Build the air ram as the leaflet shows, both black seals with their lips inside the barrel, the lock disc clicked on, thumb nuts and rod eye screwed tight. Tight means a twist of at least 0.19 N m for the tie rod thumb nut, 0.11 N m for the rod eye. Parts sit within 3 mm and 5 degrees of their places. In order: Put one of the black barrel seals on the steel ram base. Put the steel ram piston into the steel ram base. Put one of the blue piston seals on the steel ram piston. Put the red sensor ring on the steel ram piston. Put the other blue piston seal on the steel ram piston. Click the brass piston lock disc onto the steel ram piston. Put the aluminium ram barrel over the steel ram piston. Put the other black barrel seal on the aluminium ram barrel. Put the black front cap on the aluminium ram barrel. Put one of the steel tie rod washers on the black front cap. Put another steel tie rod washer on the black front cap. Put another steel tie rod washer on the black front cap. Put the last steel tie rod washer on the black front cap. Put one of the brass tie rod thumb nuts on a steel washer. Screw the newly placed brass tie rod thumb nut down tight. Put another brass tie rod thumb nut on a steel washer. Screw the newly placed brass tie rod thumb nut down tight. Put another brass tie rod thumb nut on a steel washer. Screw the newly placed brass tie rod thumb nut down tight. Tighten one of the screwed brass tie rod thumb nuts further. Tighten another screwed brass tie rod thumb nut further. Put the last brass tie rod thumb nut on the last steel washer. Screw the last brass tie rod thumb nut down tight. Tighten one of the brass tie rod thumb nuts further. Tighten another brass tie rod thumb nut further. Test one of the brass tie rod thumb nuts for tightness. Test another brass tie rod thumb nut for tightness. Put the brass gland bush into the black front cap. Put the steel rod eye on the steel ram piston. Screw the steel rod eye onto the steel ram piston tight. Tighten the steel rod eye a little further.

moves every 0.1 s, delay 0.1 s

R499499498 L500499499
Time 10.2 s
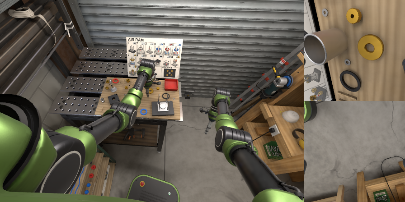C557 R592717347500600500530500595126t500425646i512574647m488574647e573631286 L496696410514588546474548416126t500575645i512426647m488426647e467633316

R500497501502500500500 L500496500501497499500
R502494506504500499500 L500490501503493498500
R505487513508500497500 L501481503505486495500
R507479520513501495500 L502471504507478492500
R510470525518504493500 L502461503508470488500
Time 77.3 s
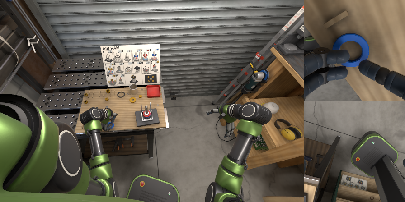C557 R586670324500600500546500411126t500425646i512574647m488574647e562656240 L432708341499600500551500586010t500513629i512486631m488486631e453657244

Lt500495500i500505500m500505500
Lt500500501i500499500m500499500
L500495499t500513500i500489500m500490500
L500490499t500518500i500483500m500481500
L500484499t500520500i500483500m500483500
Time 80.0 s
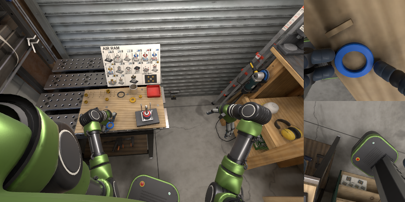C557 R586670324500600500546500411126t500425646i512574647m488574647e562656240 L430711341500600500550500587046t500532630i512469631m488469631e453657245

Lt500494500i500505500m500505500
Lt500499500i500501500m500505500
Lm500505499
Lt500496498i500503498m500502498
Lt500494497i500504498m500503498
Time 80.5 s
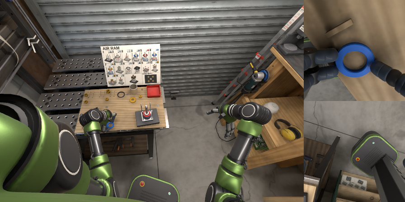C557 R586670324500600500546500411126t500425646i512574647m488574647e561656240 L430711341500600500550500587037t500528630i512473631m488474631e453657245

Lt500494498
Lt500494498i500504499m500504499
Li500505499
Li500506498m500505498
Lt500493497
Li500507498m500506498
hold
L499499499t500491496i500508497m500507497
L499495499
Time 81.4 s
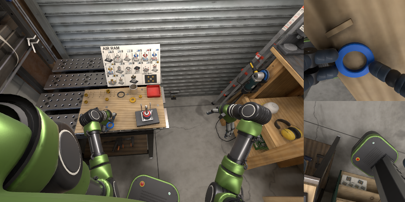C557 R586670324500600500546500411126t500425646i512574647m488574647e561656240 L430711341500600500550500587035t500526629i512473631m488474631e453657245

L500488499
L504475500500504500500t500490496i500509497m500508497
L510463502500508500500t500489495
L523453505500514500500
L535448507500518500500t500488494i500510496m500510496
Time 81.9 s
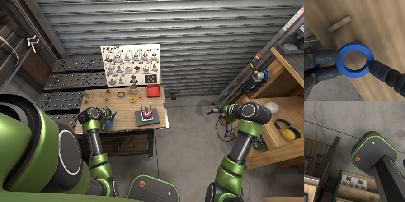C557 R586670324500600500546500411126t500425646i512574647m488574647e562656240 L431704341499600500553500585035t500526629i512473631m488474631e453657245

L544451509500522500500
L548456510500523499500
L550462511499524499500
L552466511499524499500
L554470511499524499500
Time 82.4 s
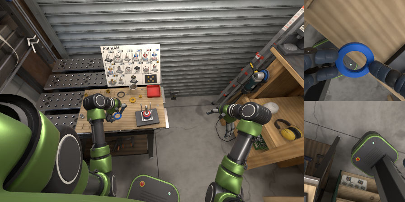C557 R586670324500600500546500411126t500425646i512574647m488574647e561656240 L449685345499600501576500565035t500526629i512473631m488474631e449658253

L555472511500523499500
L558474512500523499500
L560476512500523499500
L559480512499521499500
L553485511499517499500
